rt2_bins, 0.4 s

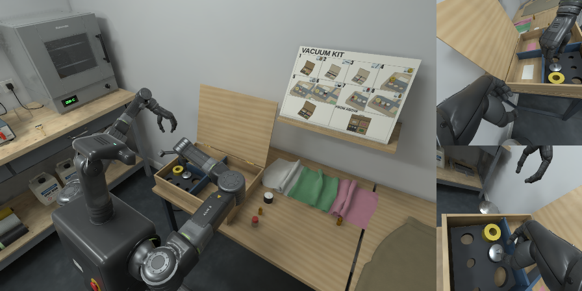R 526 151 94, 0 0 -100, 71 71 0, 11, tips 15 29 125, 15 65 125, 6 44 74, -10 41 66, -22 40 60. L 636 367 177, -15 -10 -98, -57 82 1, 31, tips 15 -23 124, 21 -70 125, 4 -70 125, -12 -70 121, -27 -72 109. Base. Camera -85 -551 903, 63 49 -60, 58 -81 -6

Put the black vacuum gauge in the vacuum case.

0 128 128 133 128 128 128 227 128 128 128 128 128 128 128 128 128 128 128 128 128 128 128 128 128 128 128 128 128 171 128 128 128 128 128 128 128 128 128 128 128 128 128 128 128 128 128 128
